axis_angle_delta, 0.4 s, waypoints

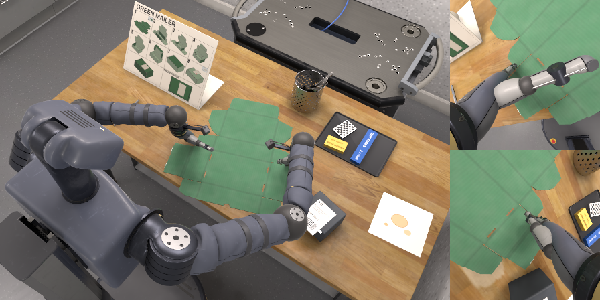R 600 -263 802, -47 -24 -85, 76 38 -53, 28, tips 55 104 74, 26 140 101, 4 153 102, -18 145 97, -40 123 85. L 459 100 802, -50 -15 -85, -82 -24 52, 96, tips 123 -4 33, 27 -145 96, 4 -155 100, -18 -145 97, -38 -123 85. Base. Camera -102 -491 2063, 45 32 -83, 59 -81 0

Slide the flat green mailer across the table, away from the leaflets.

right position: -0.3 -0.2 -1.5; rotation: -0.01 -0.02 -1.00 0.5; gripper: 2.8; thumb: 0.0 0.0 0.0; index: 0.1 0.2 -0.4; middle: 0.0 0.0 0.0; ring: 0.0 0.0 0.0; little: 0.0 0.1 0.0
left position: -0.3 -0.2 -1.5; rotation: 0.02 1.00 -0.09 0.3; thumb: 0.0 0.3 -0.2; index: 0.0 0.1 0.0; middle: 0.0 -0.5 -0.7; ring: 0.0 0.0 0.0; little: 0.0 0.1 0.1
base: 0.0 0.0 0.0
